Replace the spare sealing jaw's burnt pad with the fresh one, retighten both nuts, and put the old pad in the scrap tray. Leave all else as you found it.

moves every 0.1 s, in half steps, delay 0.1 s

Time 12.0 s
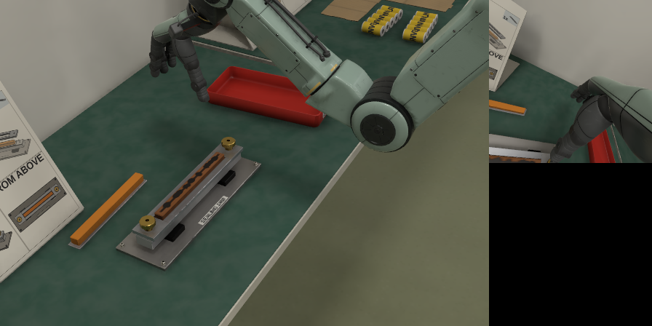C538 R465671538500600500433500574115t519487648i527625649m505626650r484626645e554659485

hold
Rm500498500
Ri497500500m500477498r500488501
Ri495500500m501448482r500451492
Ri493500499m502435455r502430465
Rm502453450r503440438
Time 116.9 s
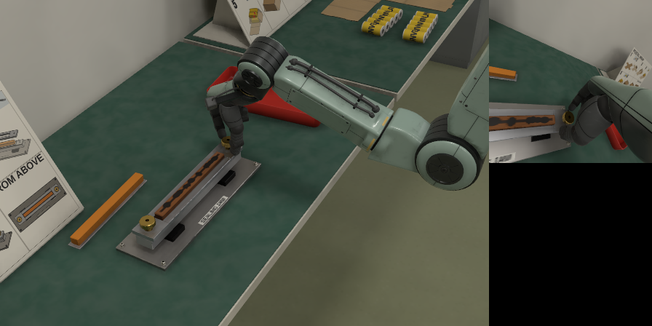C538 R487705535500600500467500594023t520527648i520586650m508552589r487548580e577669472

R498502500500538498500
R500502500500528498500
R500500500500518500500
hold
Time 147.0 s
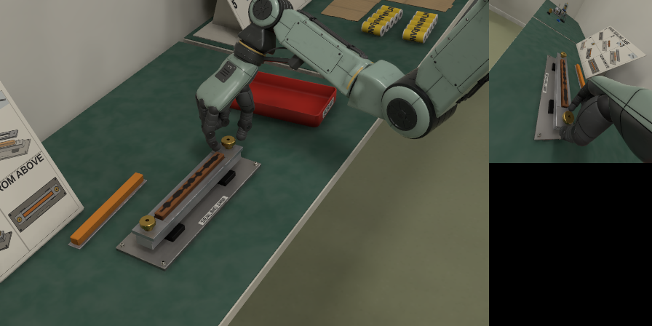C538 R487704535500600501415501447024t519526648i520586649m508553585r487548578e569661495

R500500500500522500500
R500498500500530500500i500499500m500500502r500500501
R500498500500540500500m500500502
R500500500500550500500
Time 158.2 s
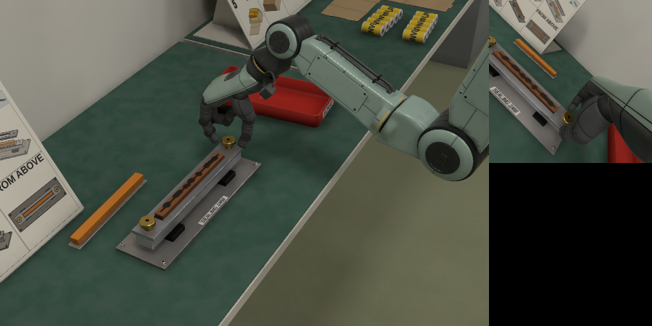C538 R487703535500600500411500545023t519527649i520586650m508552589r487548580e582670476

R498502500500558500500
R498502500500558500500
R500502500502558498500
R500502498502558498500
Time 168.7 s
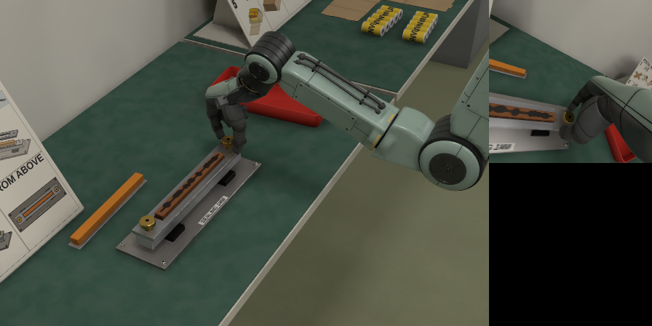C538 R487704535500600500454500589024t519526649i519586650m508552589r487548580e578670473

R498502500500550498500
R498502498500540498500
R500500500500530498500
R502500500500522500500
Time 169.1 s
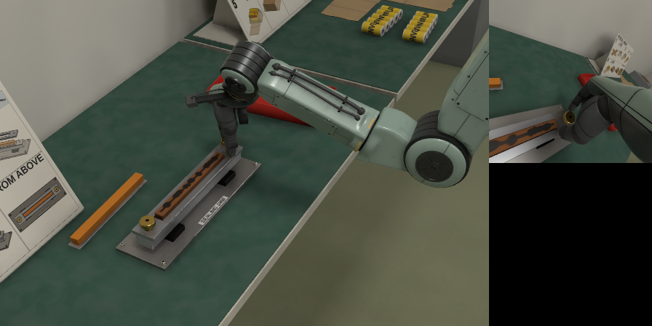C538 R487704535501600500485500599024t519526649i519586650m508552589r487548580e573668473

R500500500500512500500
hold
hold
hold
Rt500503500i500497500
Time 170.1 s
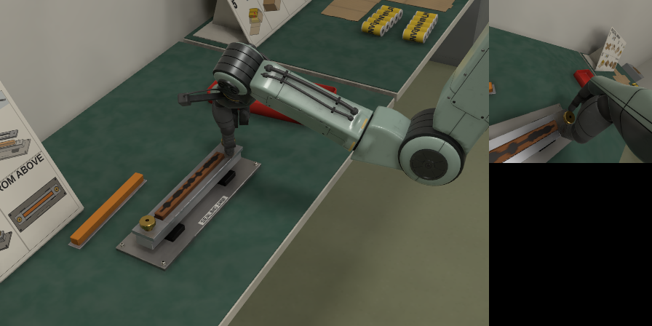C538 R487704535501600500490500599016t520532649i520582650m508553589r487549580e571667473

Rt500505500i501490500
Rt500499500i500498500
Rt501505498i501495498r500500499
Rt501512496i502490496m500500496r500500496
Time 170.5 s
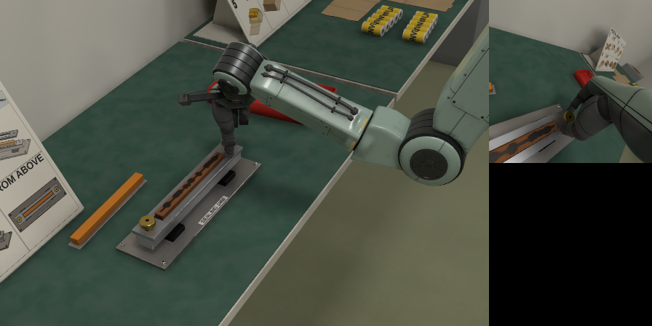C538 R487704535501600500490500599012t520534649i521578650m508553589r487548580e571667473

Rt501517495i502486495
Ri502486496r500500496
R500498500500496500500t501515496m500500496r500500497
R500498500500494500500t501514496r500500497
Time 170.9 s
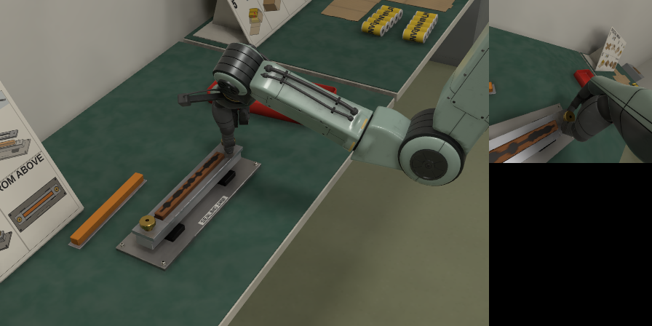C538 R486704535501600500489500599010t520536648i521577650m508553585r487549575e572667473

R500498500500490500500m500500496r500500497
R500500500500484500500m500500496r500501497
R500500500500480500500
R500498500500476500500t501512497i502489497m500500496r500501497
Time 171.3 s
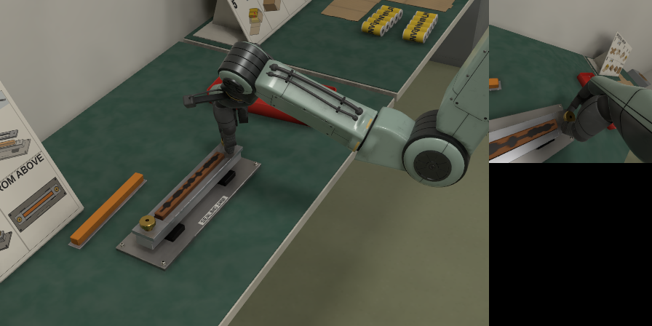C538 R486705535501600500478500597010t520536648i521577650m508553579r487549571e574668473

R500498502500472502500t500507498i501493498m500500497r500501497
R502498502500470502500t500505499i500495499m500501497
R502498502500470500500t500507499i500494499m500501499r500501498
R500500502500468500500t500507499i501495499r500501499
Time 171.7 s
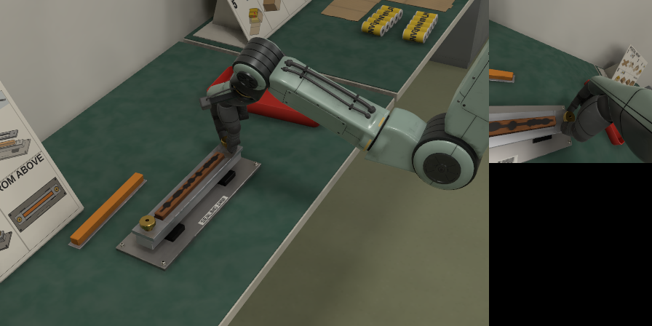C538 R487704535501600500457500590012t520535649i521577650m508554576r487550568e578669473

R500500500500468500500t500509498i501493498
R502498500500468500500t500511497i501492498
R500500502500468502500t499512497i501490498
R502500502500468502500t500513496i502489497
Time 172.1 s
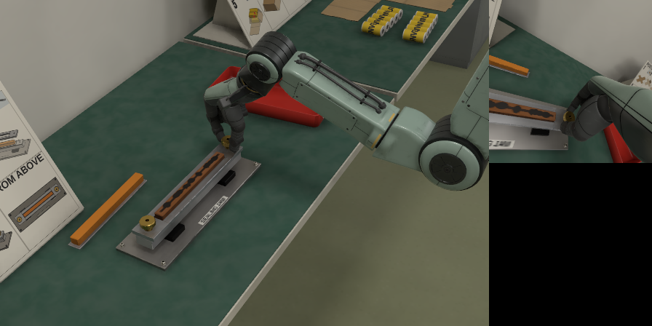C538 R487704535501600501436500577011t521535649i521577650m508554576r487551568e581670473

R502500502500468500500t500515496i502488497
R500500502498468500500i502487496
R500500502498468500500t499515496
R500500502500468500500
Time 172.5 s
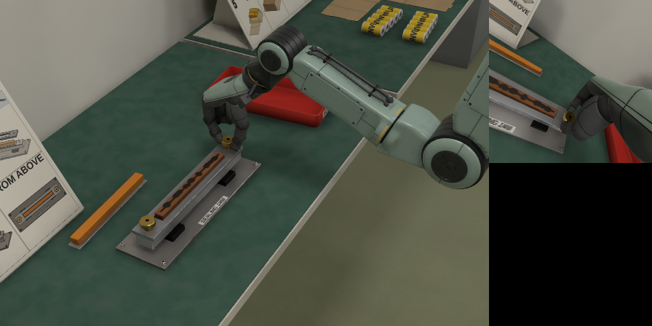C538 R487704535501600500419500558011t521536649i521576650m508554576r487551568e582670474

R500500502500468500500
R500500502498468500500
R500500502498468500500
R500500502500470500500
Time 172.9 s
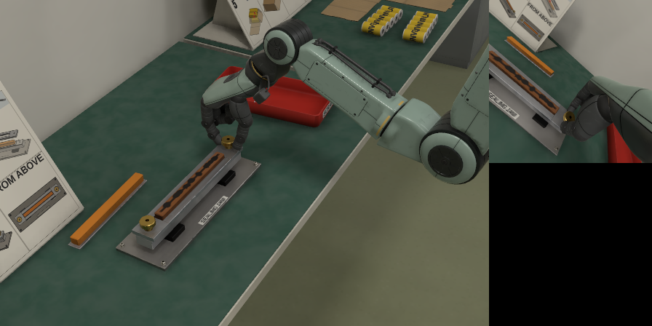C538 R487704535501600500407501537011t521535649i521576650m508554576r487551568e581670477

R500500502500470500500
R500500502498468500500
R500498502498468500500
R500498502500468500500
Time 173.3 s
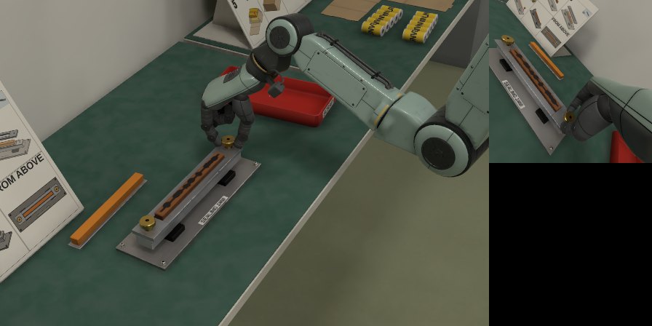C538 R487704535500600500401500514011t521536649i521576650m508554576r487551568e580668481

R500498502500468500500
R500498504498468500500
R500500502498468500500
R500498502500468500500
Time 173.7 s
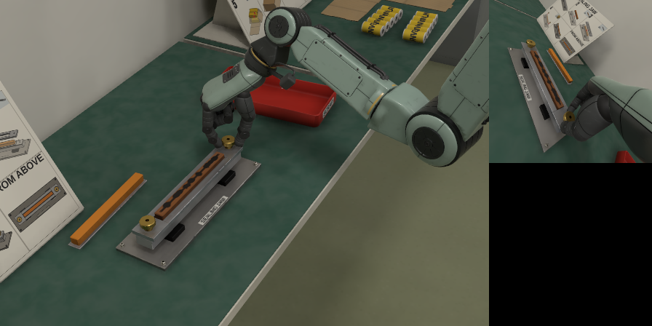C538 R487704535500600500401500489011t521536649i521576650m508554576r487551568e577666485

R500498502500468500500
R498498502498468500500
R498498502498468498500
R498496502500470498500
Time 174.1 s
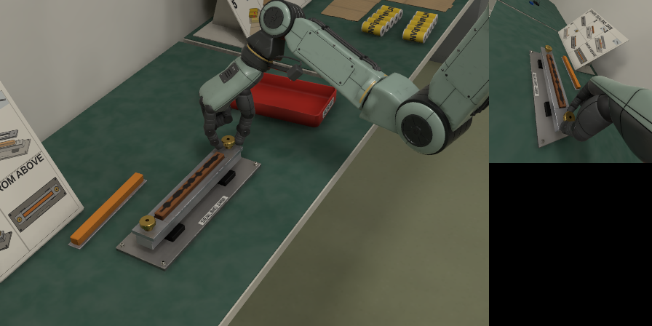C538 R487704535500600500406500465011t521536649i521576650m508554576r487551568e573664491

R498496502500474500500
R498496502498478500500
R498496502498484500500t498515495
R498496502500488500500
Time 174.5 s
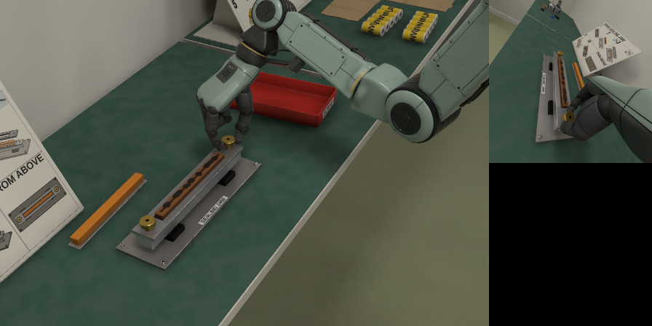C538 R487704535500600500413500450011t521535649i521576650m508554576r487551568e570661494

R498494502500492500500
hold
R498496502
hold
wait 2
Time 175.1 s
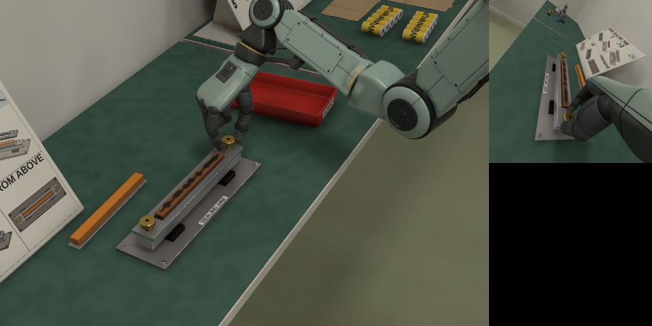C538 R487704535500600500415500447011t521535648i521576650m508554576r487551568e569661495

R500500500
hold
hold
hold
R500500500
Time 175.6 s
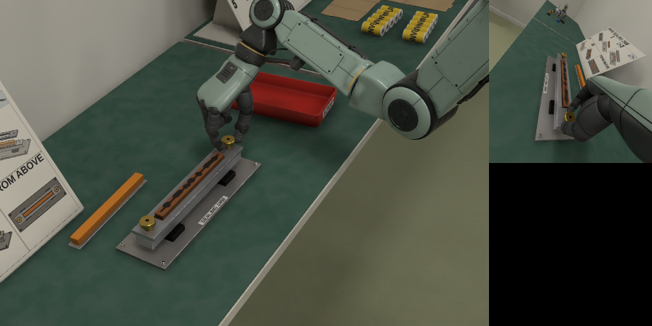C538 R487704535500600500415500447010t520536648i521576650m508554576r487551568e569661495

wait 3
Rt499510498i501491498
Rt500503499i501497499
Rt500499500i500501500
hold
Rt500499500i500501500
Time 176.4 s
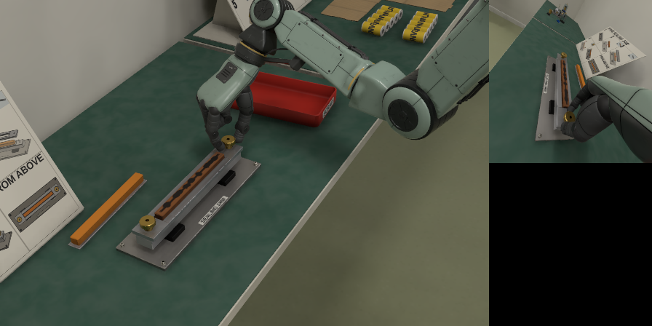C538 R487704535500600500415500447014t520534648i521579650m508554576r487551568e569661495

hold
Rt500497500i500503500
Rt500493500i499507500m500499504r500499504
Rm500500507r500498507
Ri499507500m500500507r500497508
Ri499506500m499500507r500499507
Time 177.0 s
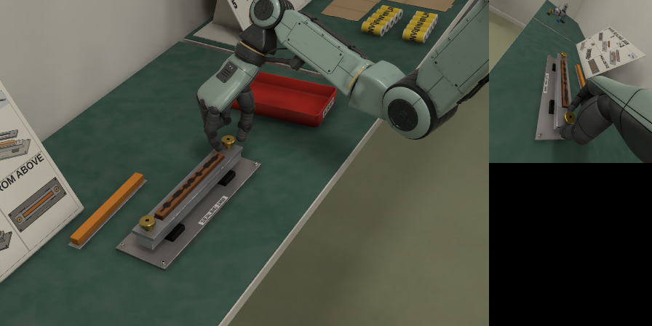C538 R488704535500600500415500447022t520527648i520582649m509553582r487549574e569661495

Ri499506500m499500503r500500505
R498500498500502500500i498507501m500500503r500500503
R496498500500510500500m500500503
R496496502500518500500
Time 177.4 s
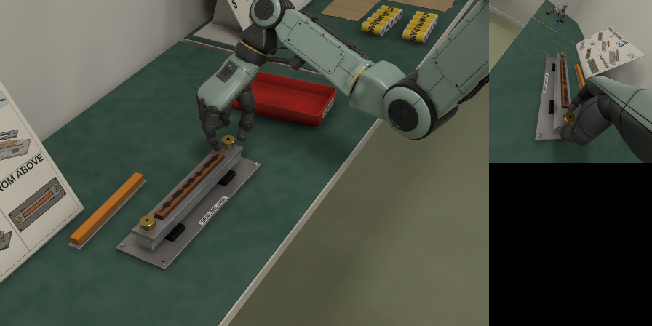C538 R487704535500600500413500450025t520527648i519588650m508553587r487548579e570661495

R498498500500528500500i500500501m500500502
R500500500500538500500i501497500m500500502
R502500500500546500500
R502498500502554500500i500497499
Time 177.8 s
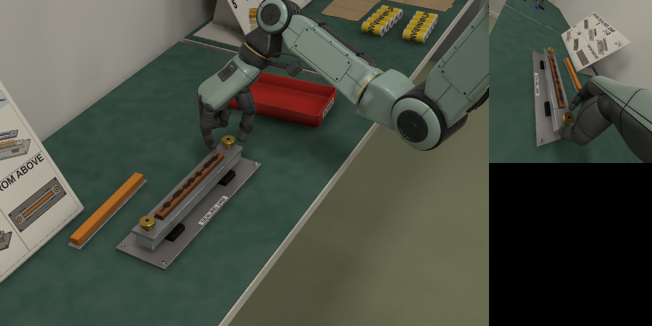C538 R487704535500600499403500476025t520526648i520587650m508553590r487548579e574665489

R500498498502558500500
R500498498502558500500
R500500498500558500500
R500502498500558500500
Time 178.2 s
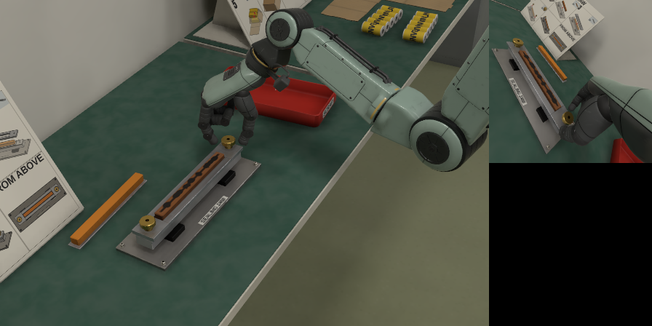C538 R487703535500600499402500520024t520526648i520586650m508553590r487548579e580669480

R500502500502558500500
R500500500502558500500
R500500500502558500500
R500502500502558498500
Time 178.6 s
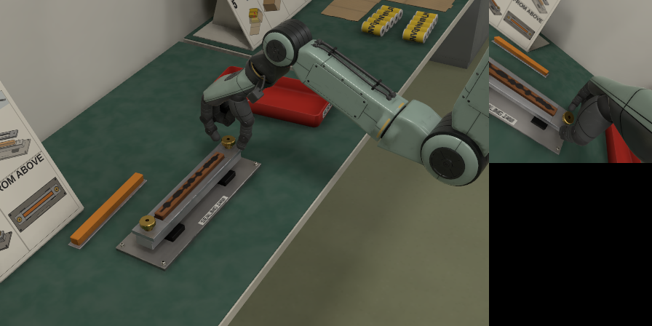C538 R487703535500600500421500561024t520526648i520586650m508553590r487548579e582670474

R500502500502558498500
R498500500500558500500
R498500500500558500500
R498502500500556498500
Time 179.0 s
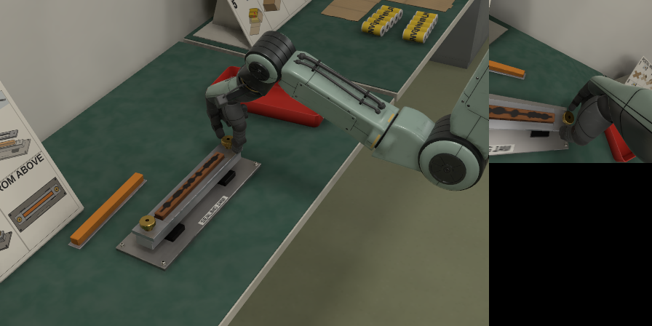C538 R487704535500600500455500589024t520526648i520586650m508553590r487548579e579670473

R500504498500548498500
R500502498500540498500
R500502500500530498500
R498500502500520498500
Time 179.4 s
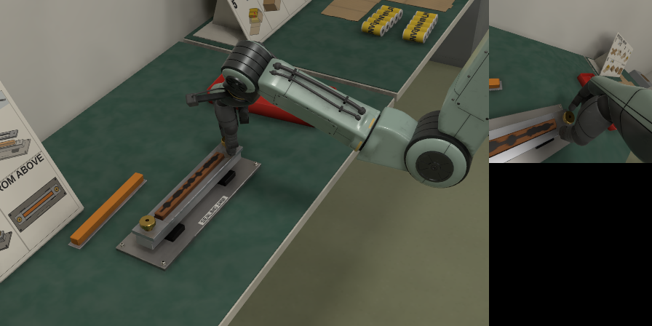C538 R487704535500600500485500599024t520526648i520586650m508553590r487548579e573668473

hold
R500500500500502500500
hold
hold
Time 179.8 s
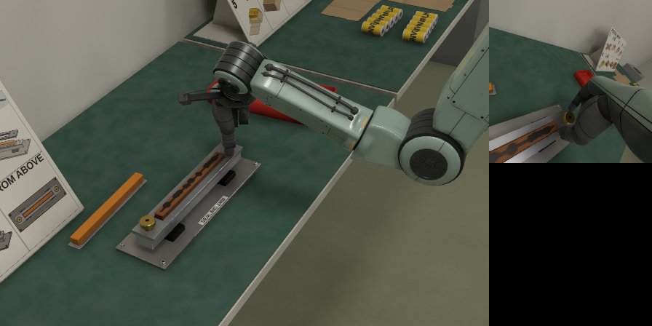C538 R486704535500600500490500599024t520526648i520586650m508553590r487548579e571667473

Rt500501500i500499500
R500502498
Rt500504500i500496500m500500498r500500499
Rt500501500i500499500m500499500r500500501
Rt499503500i500497500
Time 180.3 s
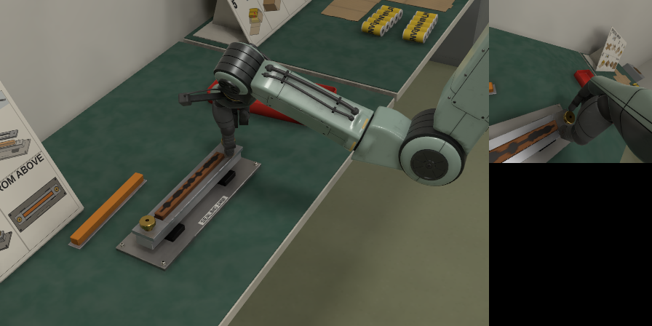C538 R486704535500600500489500599020t520529648i520584650m508552589r487548579e572667473

Rt500505500i501494500m500500501r500500501
Rt500509500i501491500
Ri501492500
Rt500505499i500495499m500500499r500500499
Rt500509497i501491497m500500496r500500496
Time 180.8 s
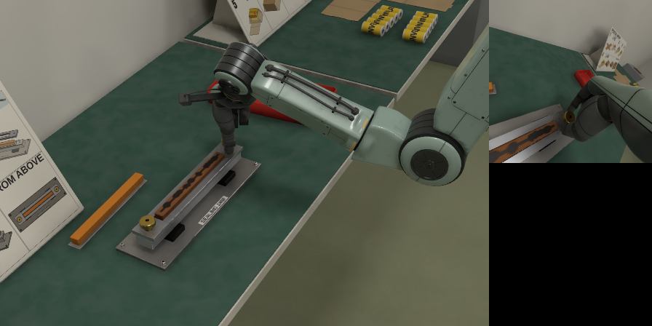C538 R486704535500600500489500599011t520535649i521578650m508552589r487548580e572667473

Rt501513496i502487496
R500500500500496500500m500500496r500500496
R502498500500492500500t501514496i502486496m500500496r500500497
R502498500500486500500m500500496r500500497
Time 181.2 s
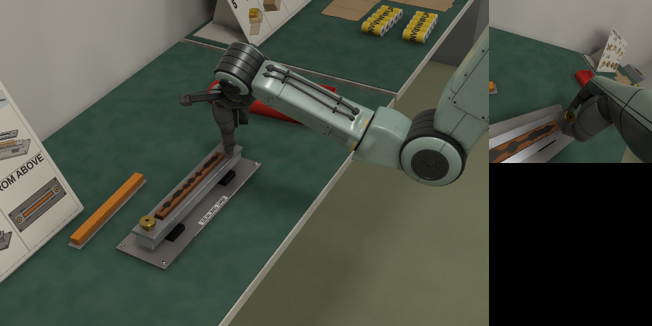C538 R487704535500600500486500599010t520536648i521577650m508553584r487548575e572668473

R500500500500482500500m500500496r500500497
R500500500500478500500m500500496r500501497
R500498500500474500500
R500498500500470500500m500500496r500501497
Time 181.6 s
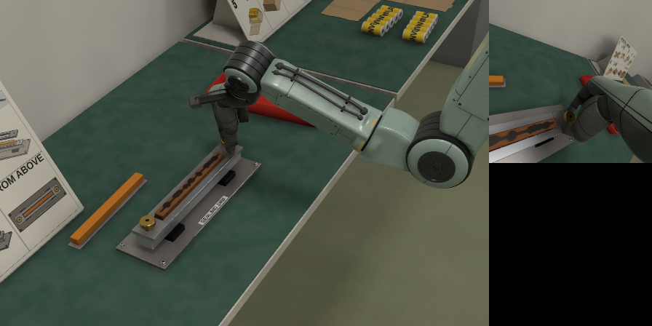C538 R487704535501600500470500595010t520536648i521577650m508553579r487549571e576669473

R500500500500468500500
R502498500500468502500m500501497r500501497
R502498500500470502500
R500500500500470500500
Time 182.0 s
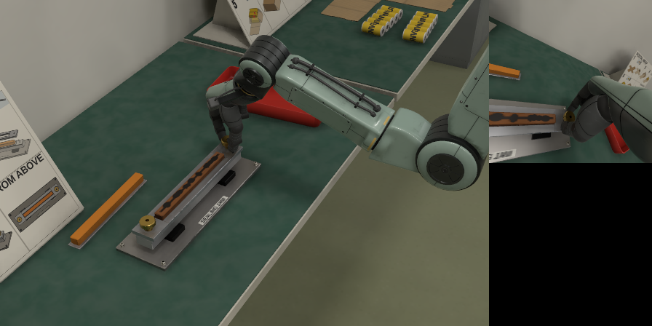C538 R487704535500600500448500585010t520536648i521577650m508553576r487550568e580670472

R500500500500468500500r500502499
R500498500500468500500
R500498502500468500500
R500500502500468500500
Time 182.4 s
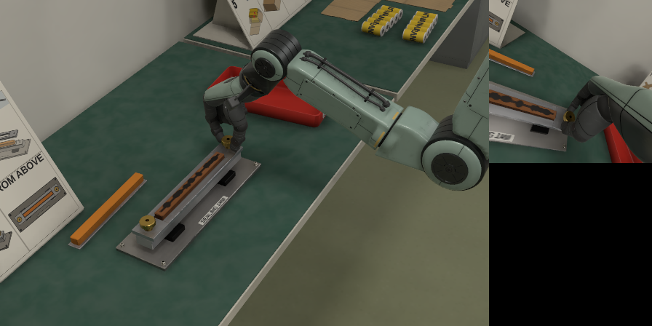C538 R487704535501600501429500570011t520536648i521577650m508554576r487552567e582670473

R500500502498468502500
R500498502498468502500
R500498500500468500500
R500500500500470500500
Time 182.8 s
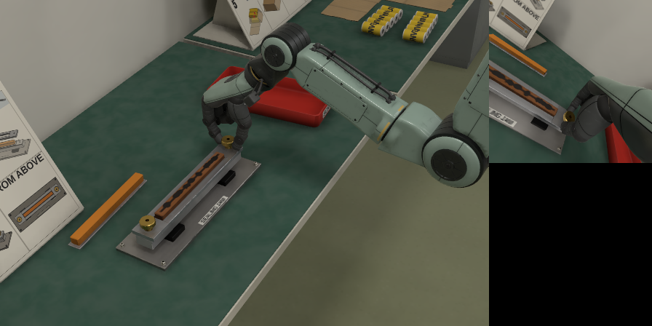C538 R487704535500600501413500550011t521536648i521577650m508554576r487552567e582670475

R500500502500470500500
R500498502498468500500
R500500500498468500500
R500500502500468500500
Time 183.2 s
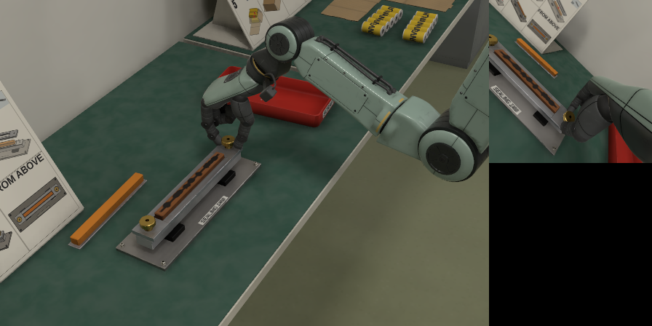C538 R487704535500600500404500528011t521535648i521576650m508554576r487552567e581669478

R500498502500468500500
R498498500498468500500
R498498500498468500500
R500498500500468500500
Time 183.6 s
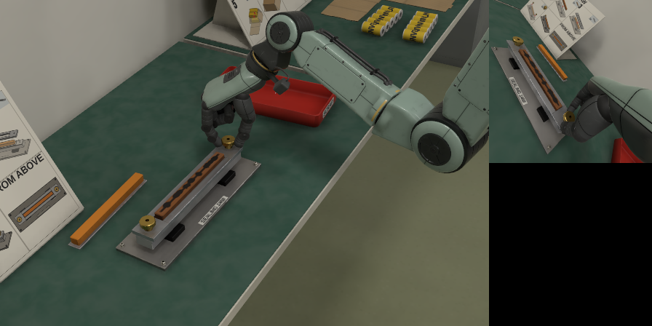C538 R487704535500600500400500503011t521535648i521576650m508554576r487552567e579668483

R500498500500470500500t498514496
R498498500498470500500
R500498500498468500500
R500496500500468500500
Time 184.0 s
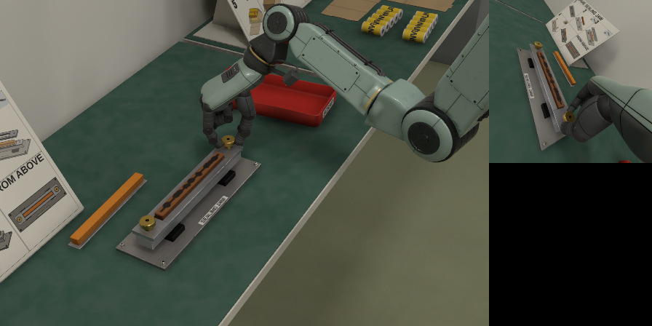C538 R487704535500600500402500479011t519535648i521576650m508554576r487552567e575666488

R498496502500468498500
R500498500500470498500
R500498500498474500500
R500500500498478500500
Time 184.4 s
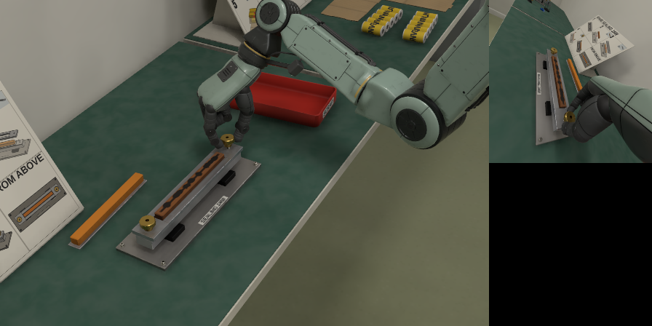C538 R487704535500600500409500458010t518535648i521576650m508554576r487552567e571663493

R500500500500482500500t502514497
R500500500500486498500
R500500500500490498500
hold
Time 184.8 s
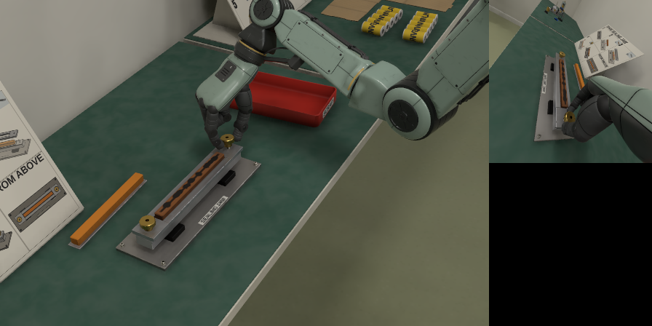C538 R487704535501600501415501447011t518535648i521576650m508554576r487552567e569661495

hold
Rt503514496
hold
hold
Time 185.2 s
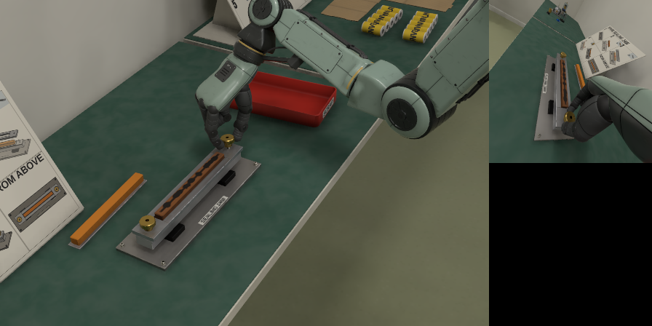C538 R487704535501600501415501447011t519535648i521576650m508554576r487552567e569661495

R500496500
R500490500
R500484500500502500500
R498478500500504500500
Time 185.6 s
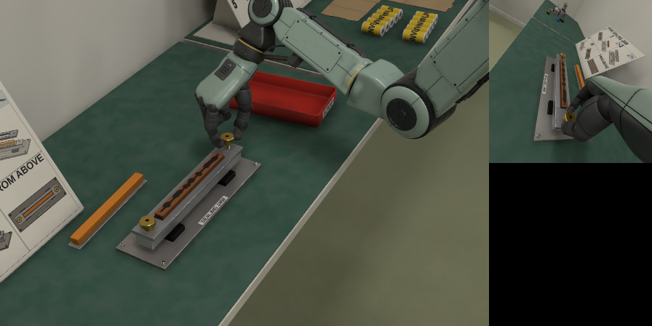C538 R487702535501600501415501448011t519535648i521576650m508554576r487552567e569661495

R492476503500506500500
R485476509500508500500
R483484511500518500500
R483494511500528500500
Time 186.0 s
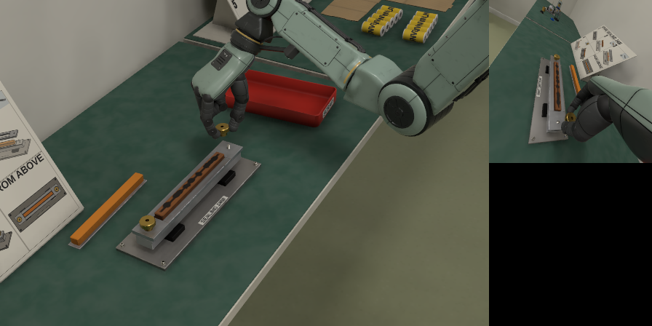C538 R484697537501600501411501455009t519537648i521575649m508554576r487552567e568660496

R481500511500534502500
R477500514500534502500
R473500516500534500500
R470500518502534500500
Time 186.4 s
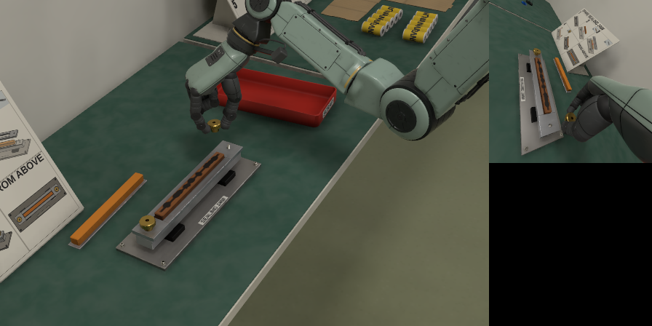C538 R479697539501600500402501480009t519537648i521575649m508554576r487552567e568661494

R469502518502534500500
R471502516502534502500
R471500516502534502500
R470500518502534500500
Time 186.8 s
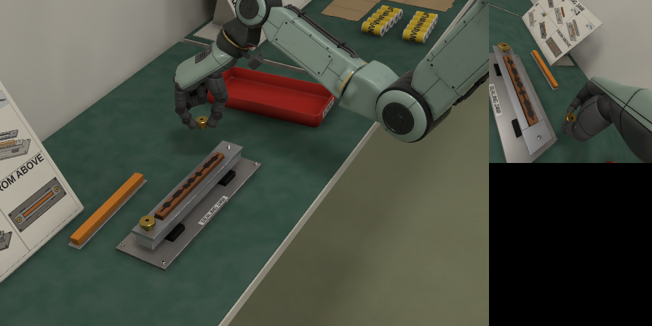C538 R472698543500600500400500506009t519537648i521575649m508554576r487552567e566660492

R470502518502534500500
R472504518502534502500
R477504514502532502500
R481508513502532500500t503513497
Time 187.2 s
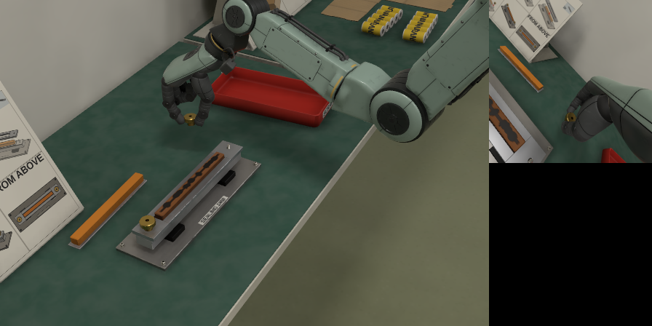C538 R466698547500600500405500531009t519537648i521575649m508554576r487552567e563659491

R483520511500526500500
R483530507500518500500
R492538505502514500500
R498540502502510500500
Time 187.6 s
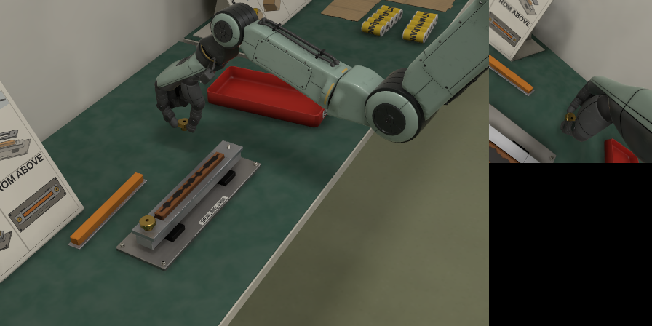C538 R463705549501600500411501546009t521537648i521575649m508554576r487552567e561659490

R502540500502508500500
R502536500502506500500
R500532500500504500500t500513496
R500526500500504502500t500512497i502489497
